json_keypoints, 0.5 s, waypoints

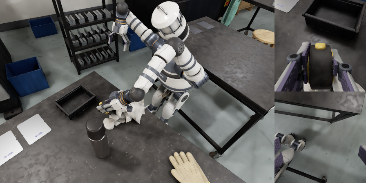R 293 -239 1075, 23 11 -97, 42 -91 0, 120. L 551 96 993, 50 -56 -66, -74 -67 0, 32. Camera 704 621 1683, -38 -56 -74, -85 53 4
{"right": {"points": [264.5, -251.8, 1190.7, 263.0, -175.2, 1074.8, 322.1, -302.1, 1074.7]}, "left": {"points": [490.6, 162.8, 1072.3, 531.8, 78.5, 993.1, 569.9, 113.2, 992.8]}}

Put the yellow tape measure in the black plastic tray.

{"right": {"points": [264.3, -251.8, 1190.7, 262.6, -175.2, 1074.8, 321.8, -302.1, 1074.7]}, "left": {"points": [577.7, -22.4, 1047.3, 617.0, -104.6, 968.5, 634.0, -94.0, 968.5]}}
